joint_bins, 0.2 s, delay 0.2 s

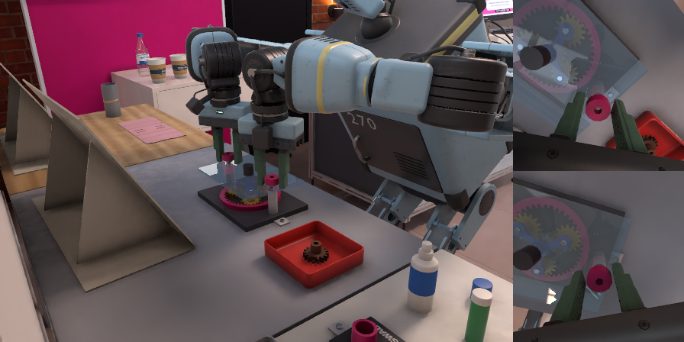R joints 135 24 -93 99 102 -90 44, 495 -71 80, -1 0 -100, 51 -86 0, 34. L joints 135 28 -92 102 102 -91 -75, 492 93 81, 0 0 -100, -51 86 0, 34. Torso joints 329. Base. Camera 912 724 413, -48 -79 -38, -84 54 -4

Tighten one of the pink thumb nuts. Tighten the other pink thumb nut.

125 128 132 128 126 126 39 80 132 128 123 129 131 132 219 79 129 128 128 128
